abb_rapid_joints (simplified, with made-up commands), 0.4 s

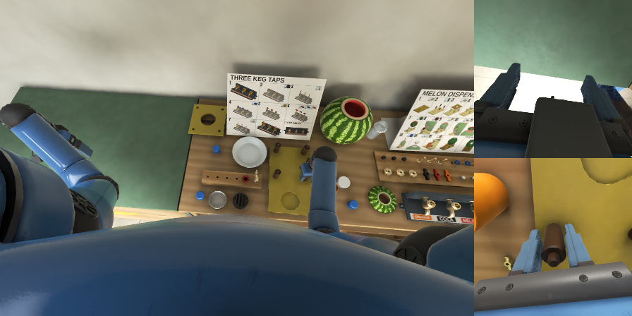R joints 9 1 81 -1 -81 -21, 427 -274 47, 0 -1 -100, -21 98 -1, 36. L joints 55 27 79 0 -106 -55, 375 637 238, 0 0 -100, 0 -100 0, 94. Torso joints 832. Base. Camera 89 6 954, 40 4 -91, 9 -100 0
T_ROB_R: MoveAbsJ [9.3,0.9,80.6,-0.5,-81.3,-21.4], v10, fine, tool0;
T_ROB_R: g_MoveTo 35.8;
T_ROB_L: MoveAbsJ [55.0,27.1,78.7,0.0,-105.8,-55.0], v10, fine, tool0;
T_ROB_L: g_MoveTo 94.0;
Set_torso [832.0];
Set_base [0.0,0.0,0.0];

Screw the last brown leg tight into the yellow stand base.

T_ROB_R: MoveAbsJ [9.3,0.9,80.5,-0.5,-81.1,-76.1], v10, fine, tool0;
Set_base [0.0,0.1,0.0];
